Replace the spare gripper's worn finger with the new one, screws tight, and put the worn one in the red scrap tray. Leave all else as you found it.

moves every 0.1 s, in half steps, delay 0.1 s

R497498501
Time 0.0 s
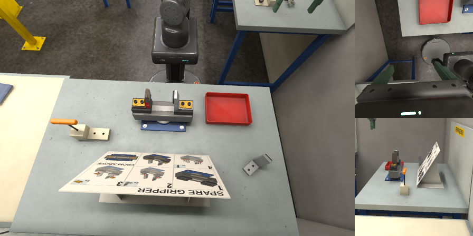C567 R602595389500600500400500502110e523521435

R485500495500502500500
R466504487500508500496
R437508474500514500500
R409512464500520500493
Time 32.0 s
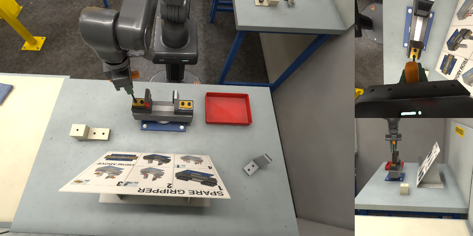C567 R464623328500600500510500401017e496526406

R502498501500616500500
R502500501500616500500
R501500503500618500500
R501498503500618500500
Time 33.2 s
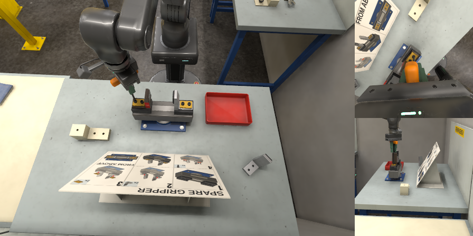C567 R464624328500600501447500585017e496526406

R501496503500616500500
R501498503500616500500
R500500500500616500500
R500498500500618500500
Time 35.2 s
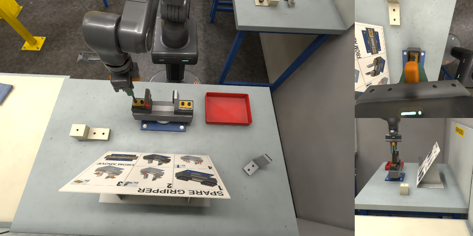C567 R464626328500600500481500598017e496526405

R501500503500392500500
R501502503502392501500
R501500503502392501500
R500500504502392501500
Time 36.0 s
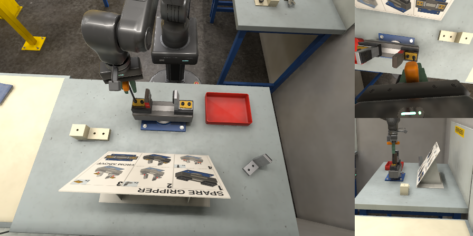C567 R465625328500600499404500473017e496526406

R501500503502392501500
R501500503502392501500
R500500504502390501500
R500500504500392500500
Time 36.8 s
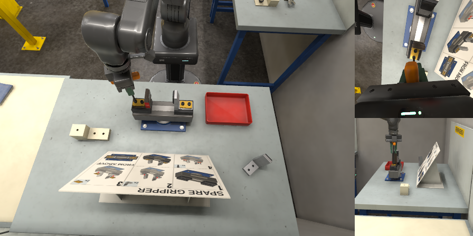C567 R465625328500600500536500407017e496526405

R501500503500392500500
R501498503500400500500
R499490502500438500500
R499482502500486500500
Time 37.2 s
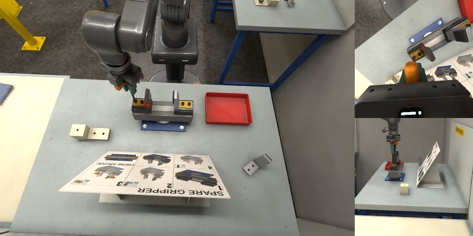C567 R465625328500600500590500457017e496526406

R499486502500542500500
R501494503500588500500
R505498502500606500500
R510498502500608500500
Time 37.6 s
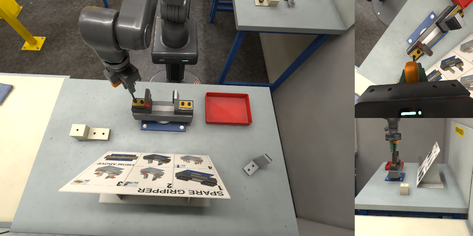C567 R465623328500600500565500424017e496526406

R510498502500606500500
R510498502500606500500
R510498502500608500500
R510498502500608500500
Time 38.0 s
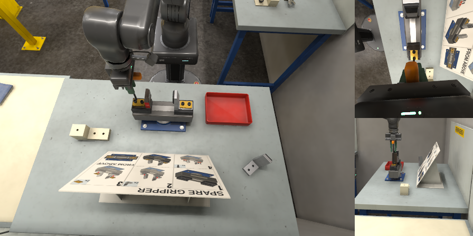C567 R467623328500600500489500401017e497525407

R510500502500608500500
R510500502500608500500
R510498502500608500500
R510496502500608500500
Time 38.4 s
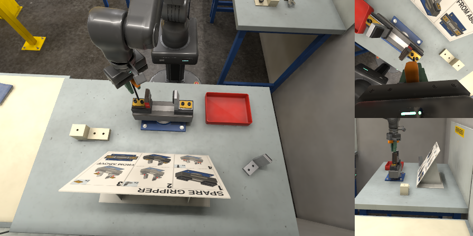C567 R469623328500600500419500441017e497525407

R510498502500608500500
R511498500500608500500
R508498501500608500500
R504498502500608500500
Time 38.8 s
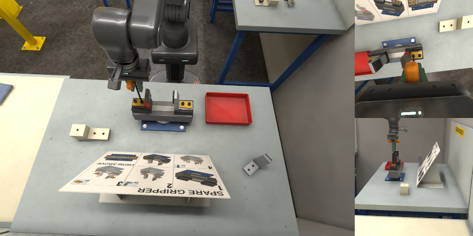C567 R471623328500600500402500519017e498525407

R502498501498608499500
R502500501498610499500
R501504503500610500500
R499508502500608500500
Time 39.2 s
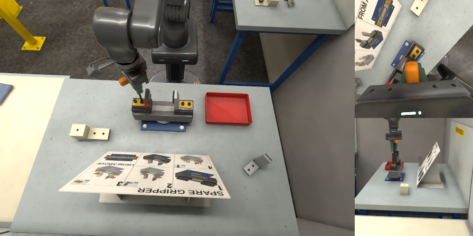C567 R471623328500600500449500586017e498525408

R500506500500608500500
R501502503500608500500
R501498503500608500500
R499496502500608500500
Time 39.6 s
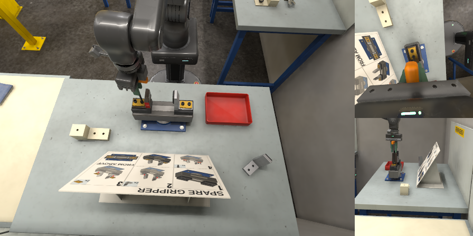C567 R471625328500600500528500596017e498525407

R499498502500608500500
R501500503500600500500
R501508503499562502500
R499516502
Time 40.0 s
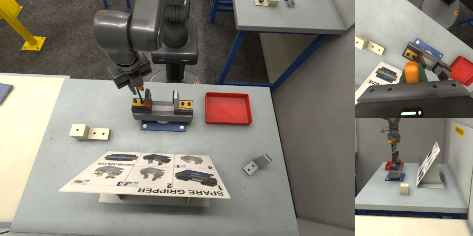C567 R471625328500600500587500550017e498525407

R501512503500504500500
hold
hold
R501500503500448500500
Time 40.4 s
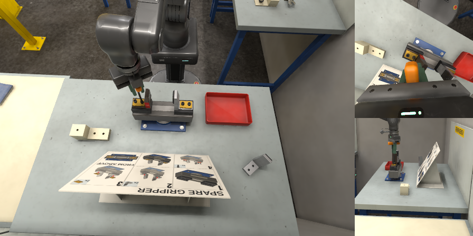C567 R471627328500600500589500546017e498525406

R501500503500398500500
R501500503502384501500
R501500503502382501500
R501500503500382500500
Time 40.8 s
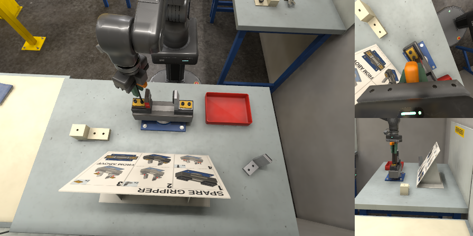C567 R471627328500600500537500593017e498526406

R501500503500384500500
R501500503502384501500
R501500503502382501500
R500500504500382500500
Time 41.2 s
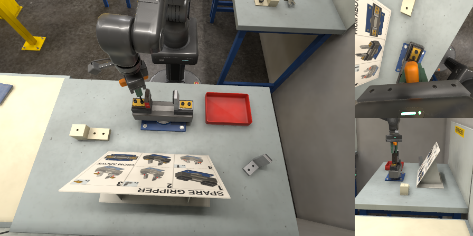C567 R471627328500600500450500587017e498525406

R500500504500384500500
R500500504502384501500
R501502503502384501500
R500502504502382501500
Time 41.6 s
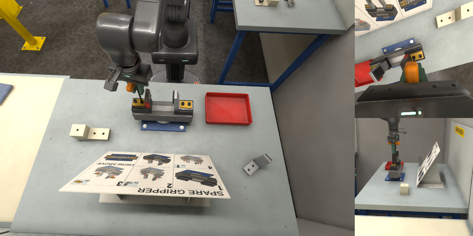C567 R471627328500600499401500516017e498525407

R500502504502382501500
R500502504502384501500
R498502504502384501500
R498502504502382501500
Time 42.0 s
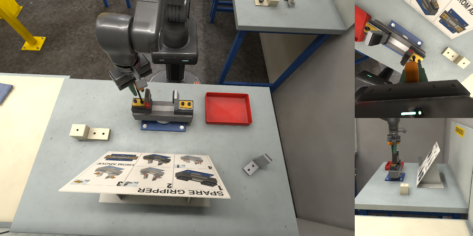C567 R471627328500600499426499433017e498525406

R498500504502382501500
R498500504501384503500
R500500504501384503500
R500500504501382503500
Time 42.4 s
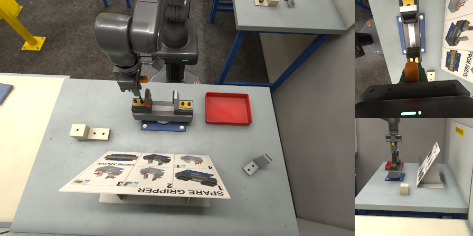C567 R471626328501600499506499400017e498525406

R498500504502382501500
R499500502502384501500
R501498503502392501500
R501490503499432502500
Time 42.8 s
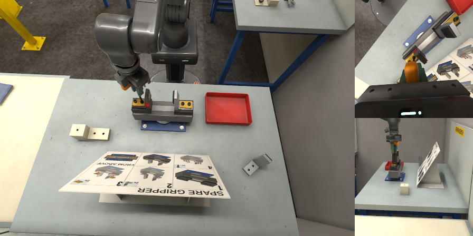C567 R471626328500600500581500442017e498526406

R500482504500484500500
R500484504500546500500
R500494500500594500500
R500498500500614500500
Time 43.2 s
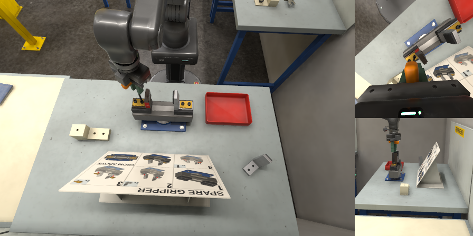C567 R471624328500600500578500437017e498525407

R502500501500618500500
R501498503500616500500
R501498503500616500500
R501498503500618500500
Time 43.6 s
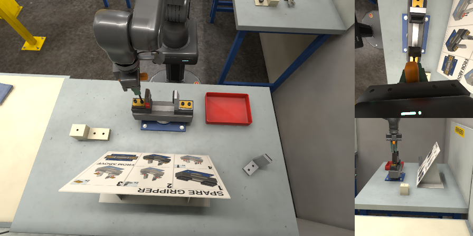C567 R471624328500600500500500400017e498525407

R501498503500616500500
R501498503500616500500
R499498502500618500500
R499498502500618500500
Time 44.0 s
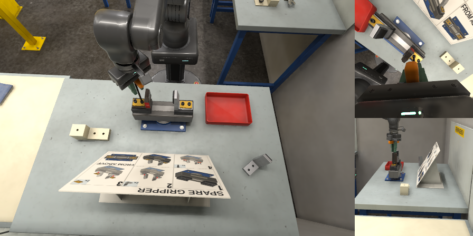C567 R471624328500600500422500438017e498525407

R501498503500616500500
R502498501500616500500
R502498501500616500500
R501500503500618500500
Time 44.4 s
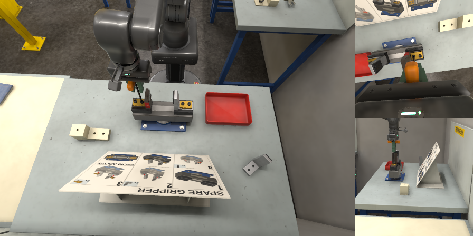C567 R471624328500600500403500522017e498525407

R501500503500618500500
R499498502500616500500
R499498502500616500500
R501498503498618499500
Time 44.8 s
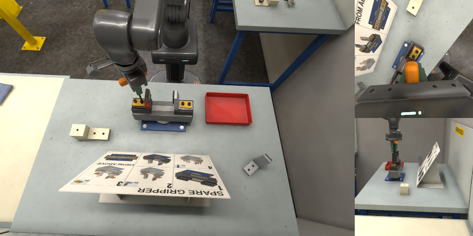C567 R470624328500600501456499590017e498525407

R502498501498618499500
R499498502500616500500
R499498502500616500500
R500498500500616500500
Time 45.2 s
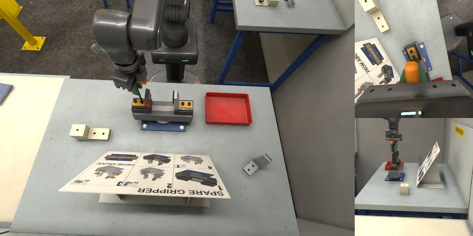C567 R470624328500600500543500590017e498525407

R501500503500608500500
R501508503500568500500
R501514503499524502500
R501510503
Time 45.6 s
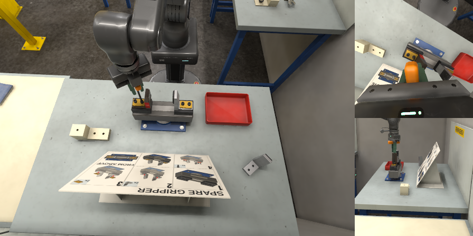C567 R471626328500600500588500547017e498525407

hold
R501500503
hold
R501500503500492500500
R501500503500450500500
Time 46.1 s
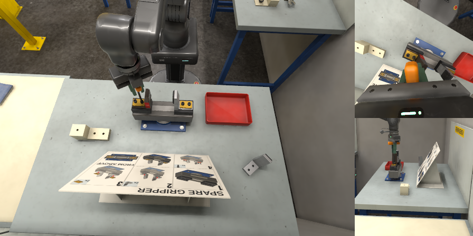C567 R471626328500600499588501547017e498525406

R501500503502406501500
R501500503502388501500
R501500503503384499500
R501500503501382498500
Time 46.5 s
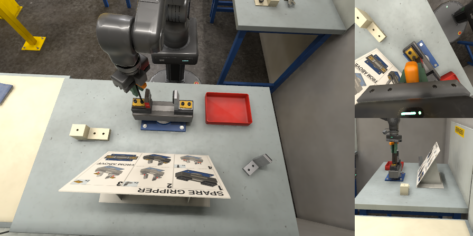C567 R471626328499600500547501588017e498525406

R501500503500384500500
R500500504500384500500
R500500504502382501500
R500500504502382501500
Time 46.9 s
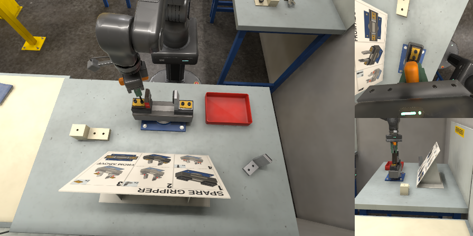C567 R471626328500600499461501592017e498525406

R500500504502384501500
R501500503502384501500
R501500503502382501500
R501500503502382501500
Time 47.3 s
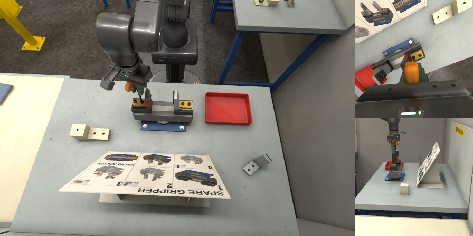C567 R471626328500600499404500527017e498525406

R500500504502384501500
R500500504500384500500
R500500504500384500500
R500500504502382501500
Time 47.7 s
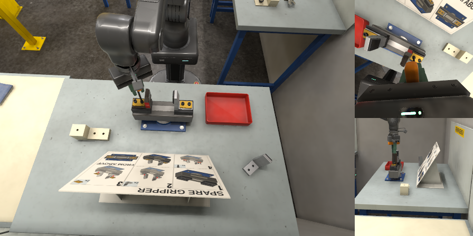C567 R471626328500600499419500441017e498525406

R500500504502382501500
R498500504502384501500
R498500504502384501500
R498500504502382501500
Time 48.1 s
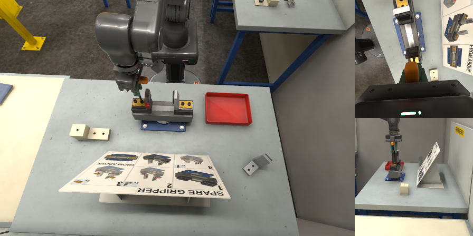C567 R471626328500600499495499400017e498525406

R499500502501382503500
R501500503499384502500
R499500502500392500500
R499492502500432500500
